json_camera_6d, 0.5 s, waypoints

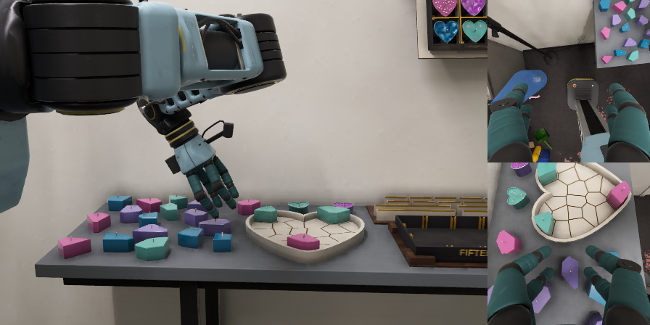R -38 73 983, 51 85 16, -6 22 -97, 48, tips 19 -32 131, 19 32 131, -19 31 131, -19 -31 131. L -519 -182 769, 5 91 40, 98 3 -19, 112, tips 19 66 131, 19 -66 131, -19 -66 131, -19 66 131. Base. Camera 1197, -1 -98 -22
{"right": {"position": [-0.038, 0.073, 0.983], "rotation": [0.858, -0.489, -0.157, -0.056, 0.215, -0.975], "gripper": 0.048, "thumb": [0.019, -0.032, 0.131], "index": [0.019, 0.032, 0.131], "middle": [-0.019, 0.031, 0.131], "ring": [-0.019, -0.031, 0.131]}, "left": {"position": [-0.519, -0.182, 0.769], "rotation": [0.185, -0.403, 0.896, 0.982, 0.032, -0.188], "gripper": 0.112, "thumb": [0.019, 0.066, 0.131], "index": [0.019, -0.066, 0.131], "middle": [-0.019, -0.066, 0.131], "ring": [-0.019, 0.066, 0.131]}, "base": [0.000, 0.000, 0.000]}

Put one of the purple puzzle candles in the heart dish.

{"right": {"position": [-0.039, 0.100, 0.987], "rotation": [0.858, -0.490, -0.151, -0.050, 0.214, -0.976], "gripper": 0.032, "thumb": [0.019, -0.024, 0.131], "index": [0.019, 0.020, 0.130], "middle": [-0.019, 0.020, 0.130], "ring": [-0.019, -0.019, 0.130]}, "left": {"position": [-0.519, -0.182, 0.769], "rotation": [0.185, -0.399, 0.898, 0.982, 0.035, -0.187], "gripper": 0.112, "thumb": [0.019, 0.066, 0.131], "index": [0.019, -0.066, 0.131], "middle": [-0.019, -0.066, 0.131], "ring": [-0.019, 0.066, 0.131]}, "base": [0.000, 0.000, 0.000]}
